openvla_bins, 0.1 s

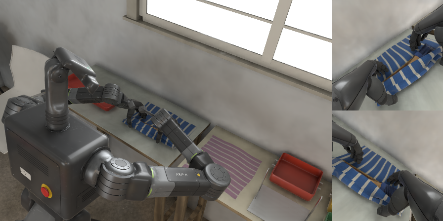R -12 107 1355, -19 69 69, 50 -54 68, 80, tips 15 -1 124, 21 94 126, 4 94 125, -12 95 122, -27 95 107. L -137 48 1413, 6 82 57, -67 46 -59, 72, tips 15 -3 124, 21 -90 125, 4 -90 125, -13 -91 121, -27 -92 108. Base. Camera 1757, 7 -77 -64

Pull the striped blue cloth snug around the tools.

130 123 121 128 128 128 211 128 128 128 128 128 128 128 128 128 128 128 128 128 128 128 127 121 123 128 127 129 191 128 128 128 128 128 128 128 128 128 128 128 128 128 128 128 128 128 128
